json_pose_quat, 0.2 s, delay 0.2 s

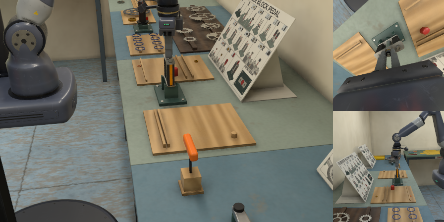R 482 16 1004, 0 0 -100, 23 97 0, 15. Base. Camera 295 -1205 1456, 13 87 -47, 99 -15 -2
{"arm": {"position": [0.482, 0.016, 1.004], "rotation": [0.002, 0.118, 0.993, 0.000], "gripper": 0.015}, "base": [0.000, 0.000, 0.000]}

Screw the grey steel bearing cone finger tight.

{"arm": {"rotation": [0.000, 0.223, 0.975, -0.001], "gripper": 0.010}}
